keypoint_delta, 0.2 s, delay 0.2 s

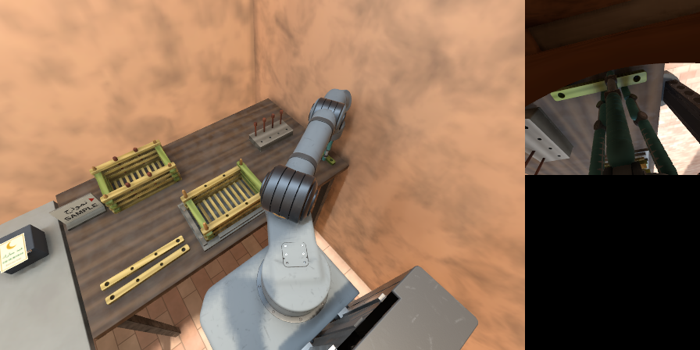R 281 841 745, 1 100 3, 92 0 -40, 35. Base. Camera 860, 0 80 59, 100 0 0

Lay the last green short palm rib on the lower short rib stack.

R500486500532501486467501514 B500500500
